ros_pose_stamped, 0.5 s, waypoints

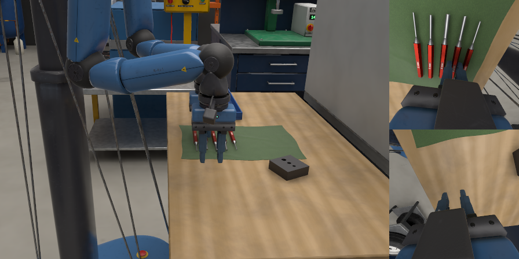R 314 -296 67, 0 0 -100, 100 3 0, 30. L 310 -46 21, 0 0 -100, -100 -3 0, 13. Base. Camera 256 -1081 460, 2 92 -38, 100 -1 2
right_pose: {position: {x: 0.3142, y: -0.2958, z: 0.0673}, orientation: {x: -0.696, y: -0.718, z: 0.001, w: 0.002}}
right_gripper: {position: 0.0298}
left_pose: {position: {x: 0.3100, y: -0.0455, z: 0.0214}, orientation: {x: -0.719, y: 0.695, z: 0.000, w: 0.000}}
left_gripper: {position: 0.0128}
base: {forward: 0.0000, left: 0.0000, turn_left: 0.000}

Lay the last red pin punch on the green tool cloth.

right_pose: {position: {x: 0.3141, y: -0.2957, z: 0.0673}, orientation: {x: -0.696, y: -0.718, z: 0.001, w: 0.002}}
left_pose: {position: {x: 0.3101, y: -0.0456, z: 0.0142}, orientation: {x: -0.719, y: 0.695, z: 0.000, w: 0.000}}
left_gripper: {position: 0.0278}
base: {forward: -0.0001, left: 0.0001, turn_left: 0.000}
